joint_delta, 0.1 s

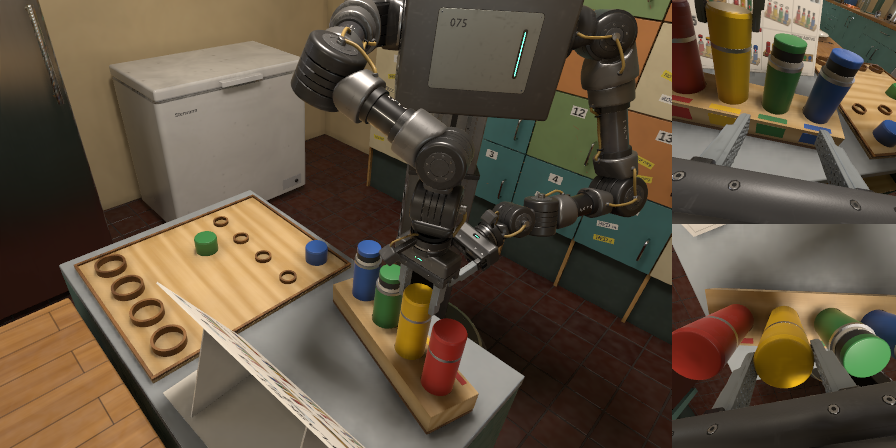R joints 91 10 -113 82 -67 4 24, 552 -107 960, 0 0 -100, -66 -75 0, 59. L joints 10 24 -63 111 0 -27 21, 390 -48 901, 51 -77 -37, -83 -56 0, 75. Torso joints 855. Base. Camera 1185 -212 1550, -82 -7 -57, -11 99 3

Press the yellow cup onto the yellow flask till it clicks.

R494499498496503496498490 B500500500
